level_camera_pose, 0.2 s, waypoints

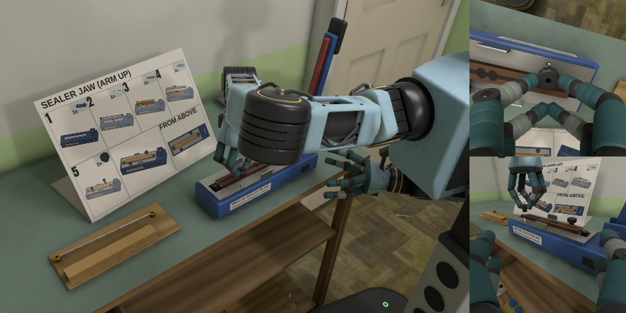R 260 665 803, -98 1 18, 18 -1 98, 112, tips 19 -66 131, 19 66 131, -19 66 131, -19 -66 131. L 26 644 788, 0 100 0, -62 0 -78, 18, tips 19 18 130, 19 -16 131, -19 -5 127, -19 6 127. Base. Camera 757, 2 62 79, 100 -4 0
R565666451402501518518499598112t500500500i500500500m500500500r500500500 L506661447500600500438500422018t500500500i500500500m500500500r500500500 B500500500

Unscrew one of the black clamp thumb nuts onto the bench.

L503660450500600500434500425003t500486495i498524488m500511494r500488494
